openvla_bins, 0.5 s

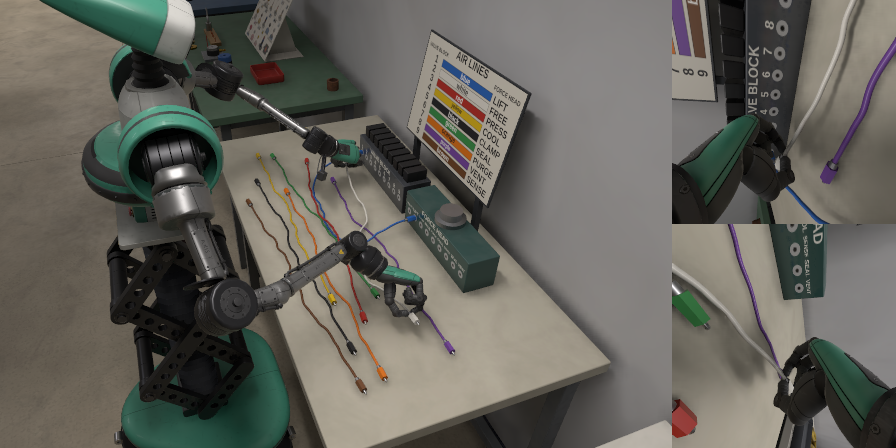R 174 214 1253, 26 96 -3, 92 -24 33, 0, tips 18 35 106, 19 56 108, 7 44 64, -10 41 57, -22 41 52. L 35 -190 1784, -4 21 98, -100 2 -4, 0, tips 18 -35 107, 19 -55 108, 6 -44 64, -10 -42 57, -21 -41 51. Base. Camera 982, 0 -79 -61

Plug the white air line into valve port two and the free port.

120 81 182 132 73 90 0 128 128 128 128 128 128 128 128 128 128 129 128 128 128 128 118 108 146 126 171 170 0 128 128 128 128 128 128 128 128 128 128 128 128 128 128 128 128 128 128
